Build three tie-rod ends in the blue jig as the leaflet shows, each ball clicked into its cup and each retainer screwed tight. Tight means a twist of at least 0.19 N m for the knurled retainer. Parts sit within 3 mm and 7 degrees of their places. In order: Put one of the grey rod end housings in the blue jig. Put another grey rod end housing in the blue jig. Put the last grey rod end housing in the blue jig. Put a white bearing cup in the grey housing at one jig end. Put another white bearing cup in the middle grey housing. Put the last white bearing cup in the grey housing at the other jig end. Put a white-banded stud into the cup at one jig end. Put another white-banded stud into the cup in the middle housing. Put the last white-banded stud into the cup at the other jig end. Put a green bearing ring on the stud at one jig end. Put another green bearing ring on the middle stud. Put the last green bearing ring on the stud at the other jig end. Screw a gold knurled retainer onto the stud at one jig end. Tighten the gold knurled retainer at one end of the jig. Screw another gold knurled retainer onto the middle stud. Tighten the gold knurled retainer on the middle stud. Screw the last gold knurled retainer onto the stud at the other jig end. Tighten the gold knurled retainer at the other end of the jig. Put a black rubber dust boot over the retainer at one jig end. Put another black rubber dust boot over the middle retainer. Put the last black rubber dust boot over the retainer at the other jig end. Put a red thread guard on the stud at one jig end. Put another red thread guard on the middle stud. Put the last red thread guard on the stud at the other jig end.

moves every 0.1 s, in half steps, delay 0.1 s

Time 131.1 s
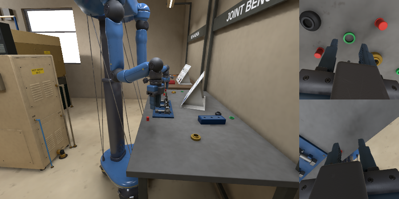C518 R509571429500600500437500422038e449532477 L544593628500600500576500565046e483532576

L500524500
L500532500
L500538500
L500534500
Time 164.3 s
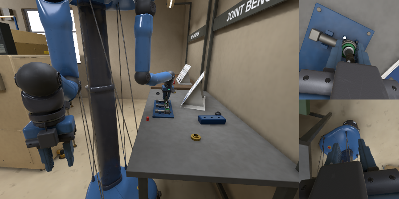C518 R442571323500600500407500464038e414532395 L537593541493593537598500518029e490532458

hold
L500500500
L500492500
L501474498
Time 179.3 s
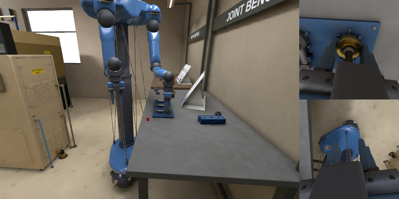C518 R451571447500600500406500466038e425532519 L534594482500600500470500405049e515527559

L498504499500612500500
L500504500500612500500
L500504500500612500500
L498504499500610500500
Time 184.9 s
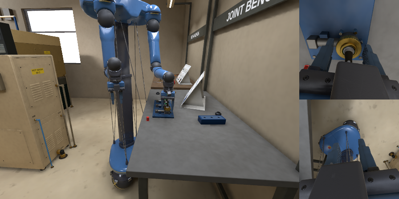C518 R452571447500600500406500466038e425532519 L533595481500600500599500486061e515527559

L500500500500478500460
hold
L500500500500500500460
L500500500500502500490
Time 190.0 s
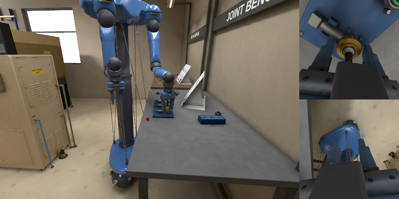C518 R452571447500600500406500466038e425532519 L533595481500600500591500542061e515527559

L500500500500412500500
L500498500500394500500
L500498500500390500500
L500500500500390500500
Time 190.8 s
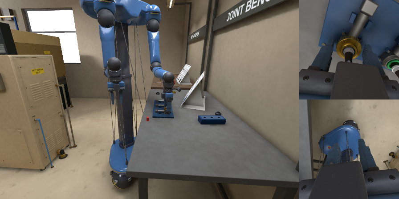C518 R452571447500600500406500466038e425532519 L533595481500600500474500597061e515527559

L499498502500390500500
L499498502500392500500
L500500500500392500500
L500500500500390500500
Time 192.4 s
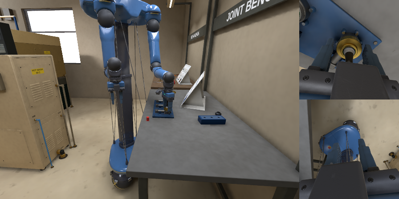C518 R452571447500600500406500466038e425532519 L533595482500600500547500412061e515527559

L500498500500390500500
L500498500500390500500
L500498500500398500460
L500500500500438500460
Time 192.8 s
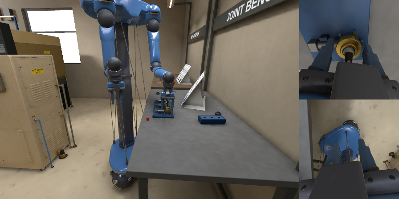C518 R452571447500600500406500466038e425532519 L533595482500600500597500477061e515527559

L500500500500478500460
hold
L500500500500500500460
L500500500500502500490
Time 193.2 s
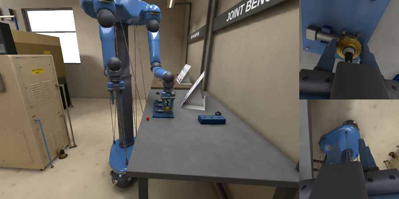C518 R452571447500600500406500466038e425532519 L533595481500600500600500505049e515527559

L500500500500500500490
L500500500500500500490
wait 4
L500500500500548500500
L500500500500594500500
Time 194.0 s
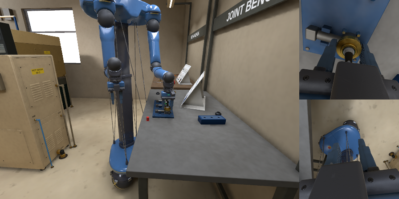C518 R452571447500600500406500466038e425532519 L533595481500600500600500505049e515527559

L500500500500608500500
L500500500500610500500
L500500500500610500500
L500500500500610500500
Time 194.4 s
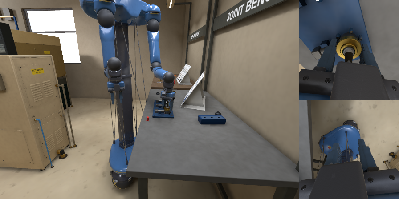C518 R452571447500600500406500466038e425532519 L533595481500600500575500434049e515527559

L500500500500610500500
L500500500500610500500
L500500500500610500500
L500500500500610500500
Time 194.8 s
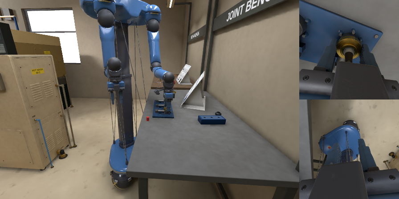C518 R452571447500600500406500466038e425532519 L533595481500600500500500400049e515527559

L500500500500610500500
L500500500500610500500
L500500500500610500500
L500500500500610500500
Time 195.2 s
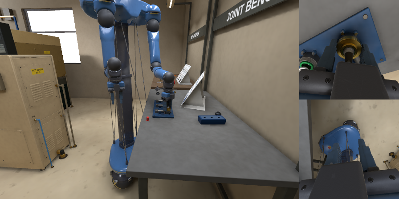C518 R452571447500600500406500466038e425532519 L533595481500600500425500433049e515527558

L500500500500610500500
L500500500500610500500
L500500500500610500500
L500500500500610500500
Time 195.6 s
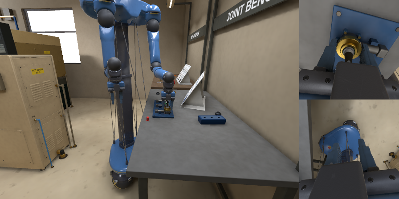C518 R452571447500600500406500466038e425532519 L533595481500600500401500512049e515527558

L500500500500610500500
L500500500500610500500
L500500500500610500500
L500500500500610500500
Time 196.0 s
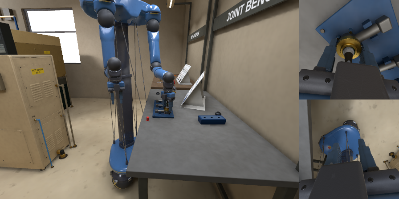C518 R452571447500600500406500466038e425532519 L533595481500600500443500582049e515527559

L500500500500610500500
L500500500500610500500
L500500500500610500500
L500500500500610500500
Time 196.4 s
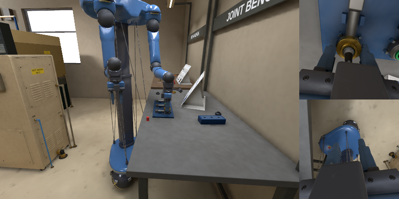C518 R452571447500600500406500466038e425532519 L533595481500600500523500597049e515527559

L500500500500610500500
L500500500500602500500
L500500500500562500500
L500500500500522500500
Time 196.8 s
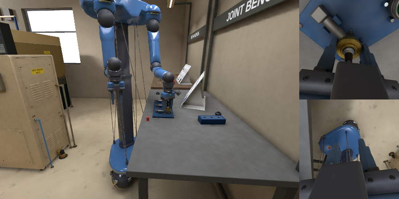C518 R452571447500600500406500466038e425532519 L533595481500600500587500550049e515527559

hold
hold
L500500500500498500514
L500500500500498500512
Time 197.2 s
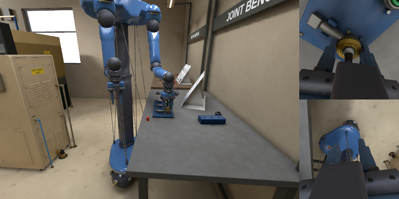C518 R452571447500600500406500466038e425532519 L533595481500600500591500541049e515527559

L500500500500500500500
hold
hold
hold
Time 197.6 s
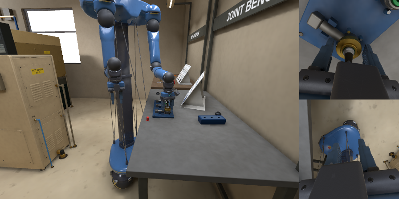C518 R452571447500600500406500466038e425532519 L533596481500600500591500541061e515527559

L500498500500492500500
L499498502500452500500
L500500500500408500500
L500500500500390500500
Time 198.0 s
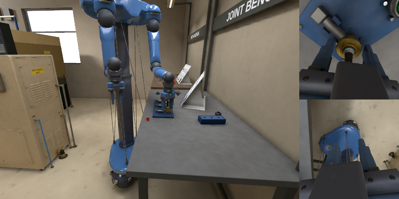C518 R452571447500600500406500466038e425532519 L533595482500600500577500563061e515527559

L500500500500386500500
L499500502500384500500
L499500502500386500500
L500500500500386500500
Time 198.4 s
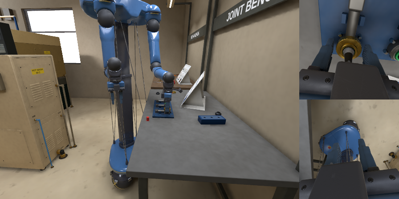C518 R452571447500600500406500466038e425532519 L533596482500600500501500600061e514527559

L500500500502386501500
L500498500502386501500
L500498500500386500500
L500500500500386500500
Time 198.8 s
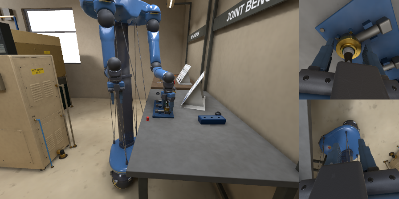C518 R452571447500600500406500466038e425532519 L533595482500600500424500565061e515527558

L500500500500386500500
L500500500500386500500
L500500500500386500500
L500500500500386500500
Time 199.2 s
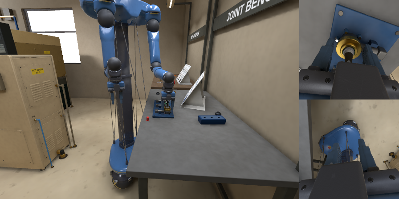C518 R452571447500600500406500466038e425532519 L533596481500600500401500483061e515527559

L500498500500386500500
L499498502500386500500
L499500502500386500500
L500500500500386500500
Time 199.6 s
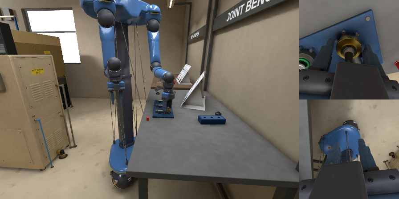C518 R452571447500600500406500466038e425532519 L533595482500600500450500413061e515527559

L500500500500386500500
L500498500500384500500
L500498500500394500460
L500498500500434500460
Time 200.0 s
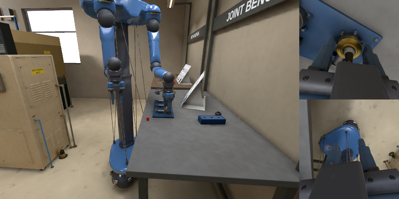C518 R452571447500600500406500466038e425532519 L533595482500600500534500406061e515527559

L500500500500478500460
hold
L500500500500500500460
L500500500500500500490
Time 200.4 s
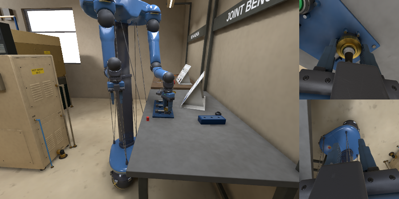C518 R452571447500600500406500466038e425532519 L533595481500600500551500414050e515527559

L500500500500500500490
L500500500500500500490
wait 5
L500500500500548500500
L500500500500598500500
L500500500500612500500
L500500500500614500500
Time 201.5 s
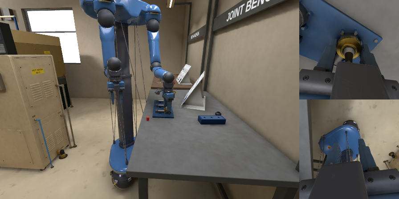C518 R452571447500600500406500466038e425532519 L533595481500600500517500402049e515527559

L500500500500614500500
L500500500500614500500
L500500500500616500500
L500500500500616500490
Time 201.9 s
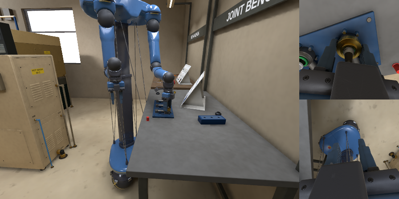C518 R452571447500600500406500466038e425532519 L533595481500600500436500423049e515527559

L499500502502614501490
L500500503502616501490
L500500500500616500500
L500500500500616500460
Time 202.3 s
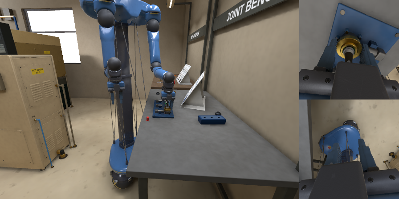C518 R452571447500600500406500466038e425532519 L533595482499600500400499500048e515527558

L502500501500616500490
L500500503500616500490
L500500500500618500490
L500498500500610500500
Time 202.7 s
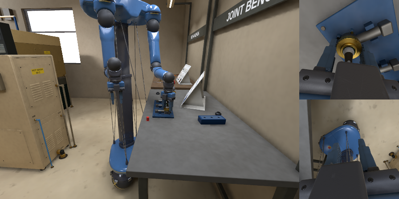C518 R452571447500600500406500466038e425532519 L534596482500600500435500576049e515527559

L499498502500568500500
L499500502500526500490
L499500502500506500490
L499500502500502500490
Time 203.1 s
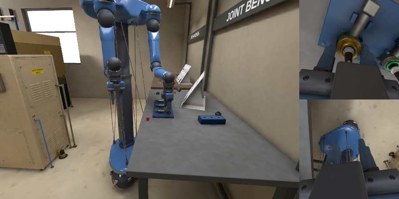C518 R452571447500600500406500466038e425532519 L534595481500600500481500598050e515527558

hold
L499500502500500500500
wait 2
L500500500500524500500
L500500500500544500500
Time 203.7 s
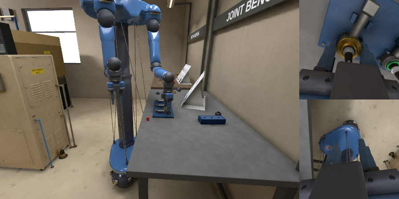C518 R452571447500600500406500466038e425532519 L534595481500600500482500598049e515527559

L499500502500532500500
L499500502500510500490
L499500502500502500490
L499500502500502500490
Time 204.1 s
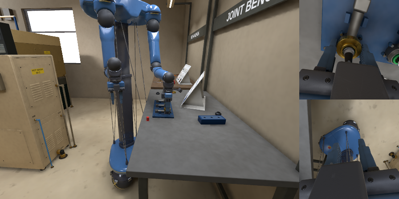C518 R452571447500600500406500466038e425532519 L533596481500600500502500600048e515527559

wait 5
L499500502500502500514
hold
hold
hold
L500498500
hold
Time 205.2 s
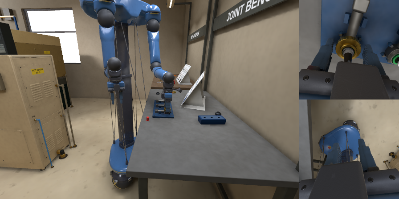C518 R452571447500600500406500466038e425532519 L533596482500600500502500600062e514527559

L501490498
L501474498
L502446501
L500414503
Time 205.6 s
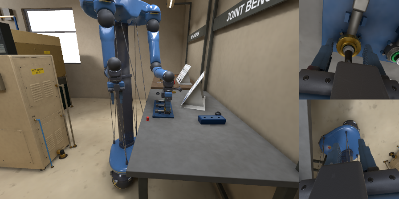C518 R452571447500600500406500466038e425532519 L533593481500600500503500600062e514527559

L505406514500488500500
L514418534502464501500
L522446553502438501504
L528478562501414498500
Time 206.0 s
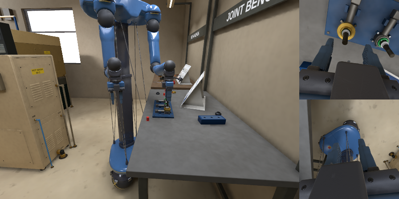C518 R451571447500600500406500466038e425532519 L535574485500600500490500600062e514528562

L532500570503400500500
L534508577502398501500
L535512580500398500500
L535514580500398500500
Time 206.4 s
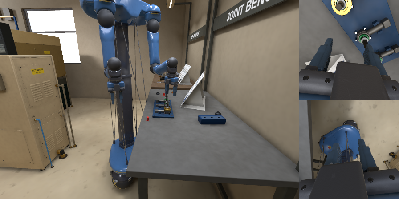C518 R452571447500600500406500466038e425532519 L542572500500600500427500569066e513531573

L533514578501398498500
L533514578501398498500
L533514578500398500500
L535512580500398500500
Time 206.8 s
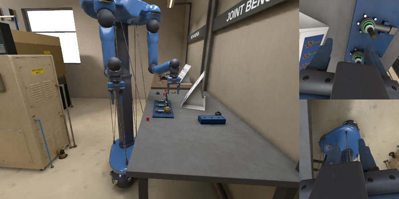C518 R452571447500600500406500466038e425532519 L549575518500600500400500497066e509532585

L536512578503400500500
L534514577503400500500
L533514578501398498500
L535514580501398498500
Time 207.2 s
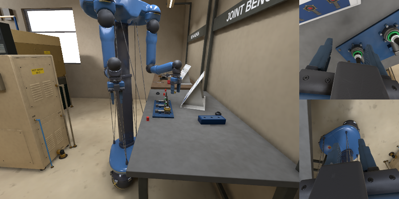C518 R452571447500600500406500466038e425532519 L557578535500600500431500427066e503532592

L535514580500398500500
L534512577500398500500
L536512578501398498500
L536514578503398500500
